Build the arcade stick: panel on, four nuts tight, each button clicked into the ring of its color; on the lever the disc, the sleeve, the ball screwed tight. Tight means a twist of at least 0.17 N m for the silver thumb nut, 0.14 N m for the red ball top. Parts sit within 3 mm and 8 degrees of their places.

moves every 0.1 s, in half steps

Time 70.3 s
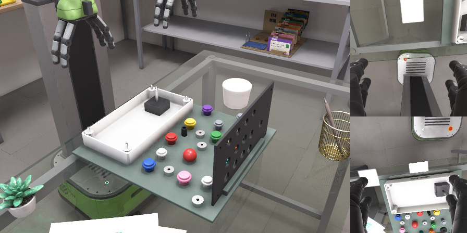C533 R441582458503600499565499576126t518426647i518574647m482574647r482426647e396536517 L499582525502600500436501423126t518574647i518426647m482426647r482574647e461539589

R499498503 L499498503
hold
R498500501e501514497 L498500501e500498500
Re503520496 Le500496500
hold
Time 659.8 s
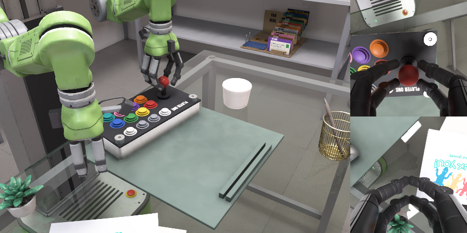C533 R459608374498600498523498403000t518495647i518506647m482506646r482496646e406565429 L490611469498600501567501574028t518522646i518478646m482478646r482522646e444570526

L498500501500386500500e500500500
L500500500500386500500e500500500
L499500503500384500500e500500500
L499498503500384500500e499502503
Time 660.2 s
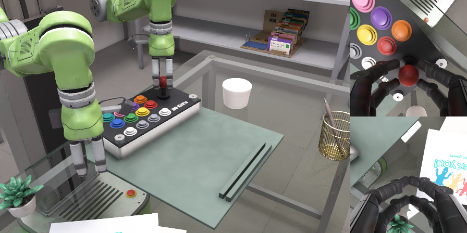C533 R459608374498600498523498403000t518495647i518506647m482506646r482496646e406565429 L490611469498600499486500599028t518522646i518478646m482478646r482522646e445570526

L498498501499386498500e498500501
L498498501499386498500e498500501
L496498502500386500500e500502500
L498500501500386500500
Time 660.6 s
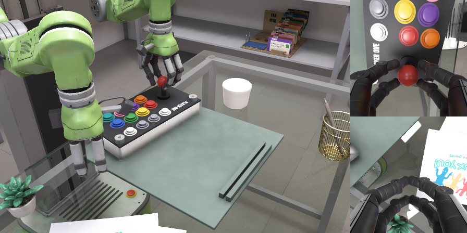C533 R459608374498600498523498403000t518495647i518506647m482506646r482496646e406565429 L489611469500600499415500553028t518522646i518478646m482478646r482522646e444571527

L499500503500412500500t500496500i500504500m500505500r500495500
L499498503498458501500
Lt500496500i500504500m500505500
Lt500496500i500504500m500505500r500495500
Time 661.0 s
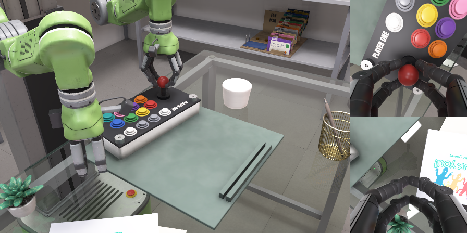C533 R459608374498600498523498403000t518495647i518506647m482506646r482496646e406565429 L489611469500600498403500526020t518518646i518482646m482483646r482517646e445573526

Lt500496500i500504500m500505500r500495500
Lt500496500i500504500m500505500r500495500
Lt500495500i500499500m500501500r500495500
Lt500498499i500504499m500505498r500496498
Lt500494497i500511496m500511495r500490495
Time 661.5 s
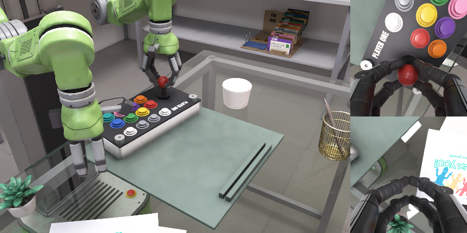C533 R459608374498600498523498403000t518495647i518506647m482506646r482496646e406565429 L489611469500600498403500526014t518514647i518484646m482485647r482513647e445573526

Lt500490495i500518493m500518492r500485492
Li500516493r500486494
Lt500490496i500515494r500486494
Lm500515494
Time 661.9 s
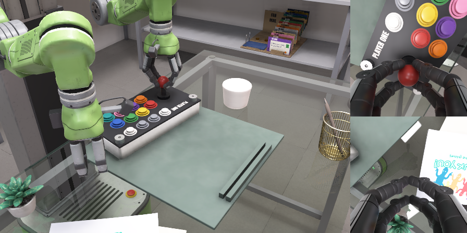C533 R459608374498600498523498403000t518495647i518506647m482506646r482496646e406565429 L489611469500600498403500526010t519512646i518486646m482488646r482512645e445573526

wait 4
L498496501
hold
hold
L497494499500512500500
L496494500500530500500
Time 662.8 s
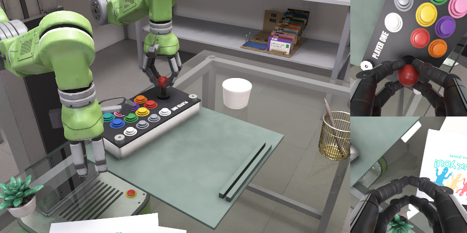C533 R459608374498600498523498403000t518495647i518506647m482506646r482496646e406565429 L489611469500600498404500530009t519512646i518486646m482488646r482512645e445573526

L497494499499564498500
L497496499499596498500
L497496499500610500500
Re502502499 L497496499500612500500e497470504
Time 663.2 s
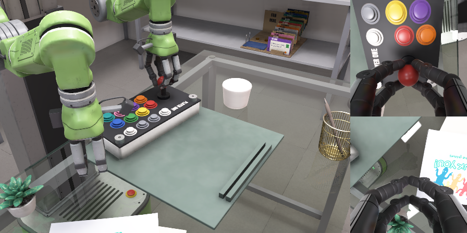C533 R459608374498600498523498403000t518495647i518506647m482506646r482496646e406565429 L489611469499600499440501580009t519512646i518487646m482488646r482511645e444570527

Re502504499 L497496499500612500500e497478504
L497496499500612500500e500492500
L497494499500612500500e502500499
L497494499500612500500e502500499
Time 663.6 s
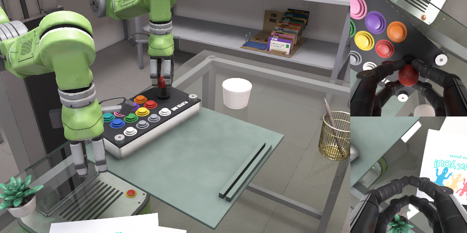C533 R459608374498600498523498403000t518495647i518506647m482506646r482496646e406566428 L490611469498600500521500598009t519512646i518487646m482489646r482512645e444567527

L496494500500612500500e500500500
L496494502500612500500
L496496502498612501500e500496500
Re500492500 L496496502498612501500e502506499
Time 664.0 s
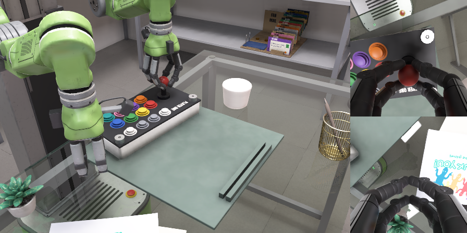C533 R459608374498600498523498403000t518495647i518506647m482506646r482496646e406566428 L490611468498600501587501549009t519512646i518487646m482489646r482512646e444567527

L496494502500612500500
L498496501500612500500e502496499
L498496501499610498500e502502499
L498496501499610498500t499491496i501514494m501513494r501486494e500502500
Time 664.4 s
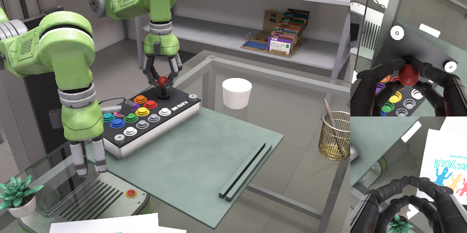C533 R459608374498600498523498403000t518495647i518506647m482506646r482496646e406565429 L490611468500600502595501468009t519512646i518487646m482489646r482512646e444567527

L498496501500612500500e502498499
L498496501500612500500i501514494m501513494r501486494e502498499
L498496501500610500500i501514494m501513494r501486494e500498500
L499496503500610500500i501514494m501513494r501486495e500498500
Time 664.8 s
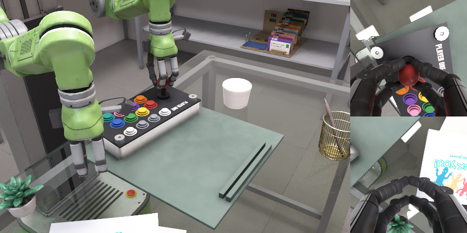C533 R459608374498600498523498403000t518495647i518506647m482506646r482496646e406565429 L489611468501600502539501408009t519512646i518487646m482489646r482511646e444567527

L498496501500612500500i501514494m501513494r501486495e500500500
L500494500500612500500i501514494m501513494r501486494e502500499
L498496501500610500500t498491496i501514494m501513494r501486494e500500500
L498496501498610501500i502514494m502514494r502487494
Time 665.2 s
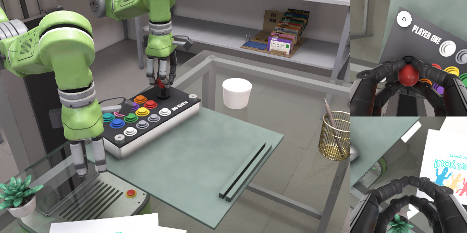C533 R459608374498600498523498403000t518495647i518506647m482506646r482496646e406565429 L489611468502600500457501410009t519512646i518487646m482489646r482511646e444567527

L498496501498612501500i502514494m502514494r502487494e500494500
L498496501499604498500t499493497i501511496m501511496r501490496
L498494501499564498500t500498499i500504499m500504499r500497499
L500496500500522500500t500501500i500499500m500499500r500501500
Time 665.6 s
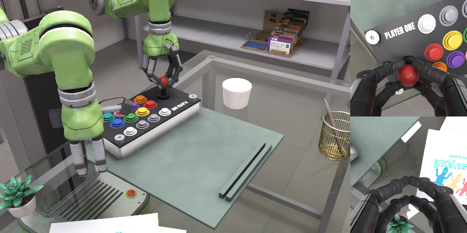C533 R459608374498600498523498403000t518495647i518506647m482506646r482496646e406566429 L489611468502600499409501459010t519512646i518486646m482488646r482512646e443566528

Lt500501500i500499500r500501500
Lt500502500i500498500m500498500r500501500
Lt500502500i500498500m500498500r500502500
Lt500506500i500494500m500493500r500507500
Lt499508500i500492500m500491500r500509500
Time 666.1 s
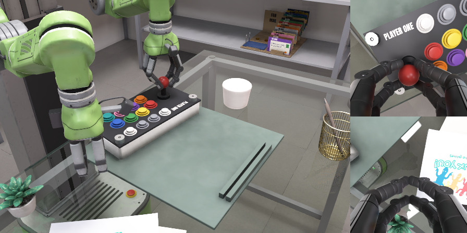C533 R459608374498600498523498403000t518495647i518506647m482506646r482496646e406566428 L489611468501600499408501460017t519516646i518483646m482484647r482516647e443565528

Li500494500m500491499r500509499
Lt499503500i500498500m500496500r500505500
L496498502500492500500m500499500r500501500
L496498502500450500500
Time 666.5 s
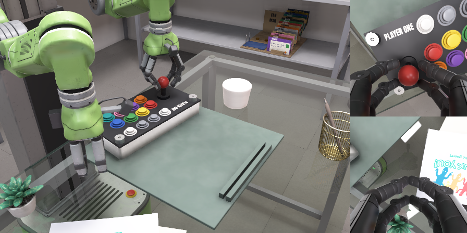C533 R459608374498600498523498403000t518495647i518506647m482506646r482496646e406566429 L489611468502600499409501458029t518522646i518478646m482477646r482523646e443565528

L498498501500406500500m500501500
L499500503500388500500
L499500503500384500500
L499500503500384500500e503508496
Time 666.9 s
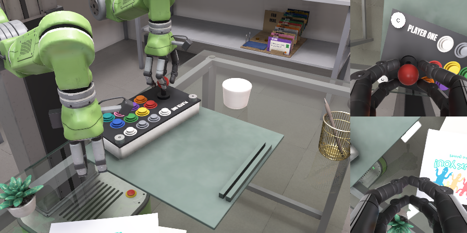C533 R459608374498600498523498403000t518495647i518506647m482506646r482496646e406566429 L489611468502600500466501406028t518522646i518478646m482478646r482522646e444570527

L499500503500384500500
L496498502500384500500e502502499
L496498502500384500500e500498500
L499498503500384500500e500494500
